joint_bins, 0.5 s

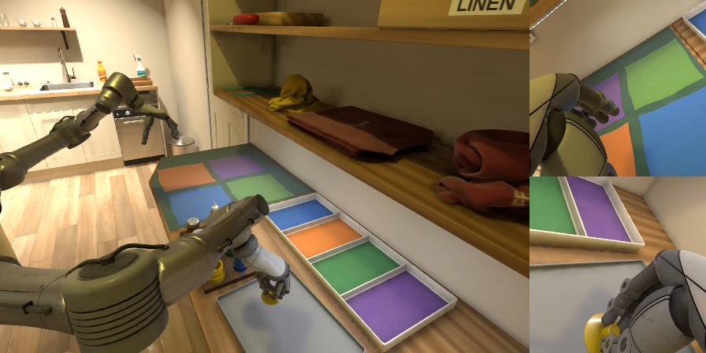R joints 95 80 -98 96 -112 77 -86, 635 -443 90, 0 0 -100, 57 -82 0, 7, tips 16 37 134, 26 59 135, 7 60 136, -11 45 62. L joints 74 62 -34 116 71 -104 61, 637 243 303, 0 0 -100, -100 0 0, 104, tips 9 10 133, 25 -112 135, 7 -113 135, -11 -113 131. Torso joints 580. Base. Camera 280 -839 699, 56 69 -46, 78 -62 2

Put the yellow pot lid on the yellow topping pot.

141 117 132 174 133 161 176 0 128 129 128 127 127 128 128 127 127 128 129 127 127 128 128 129 127 129 128 255 128 128 128 128 128 128 128 128 128 128 128 128 130 128 128 128
